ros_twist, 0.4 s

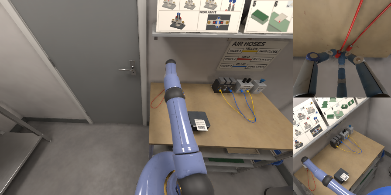R 793 -18 58, 32 -14 -94, 58 81 8, 8, tips 0 -25 147, 5 1 148, -7 2 147. Base. Camera 20 154 695, 68 3 -73, 4 -100 0

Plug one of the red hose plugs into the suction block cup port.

twist: {linear: {x: -0.016, y: -0.015, z: 0.044}, angular: {x: 0.00, y: 0.00, z: 0.10}}
gripper: {position: 0.009}
thumb: {thumb_x: 0.000, thumb_y: 0.013, thumb_z: -0.005}
index: {index_x: -0.013, index_y: -0.007, index_z: -0.012}
middle: {middle_x: 0.014, middle_y: -0.009, middle_z: -0.010}
cmd_vel: {linear: {x: 0.000, y: 0.000}, angular: {z: 0.000}}
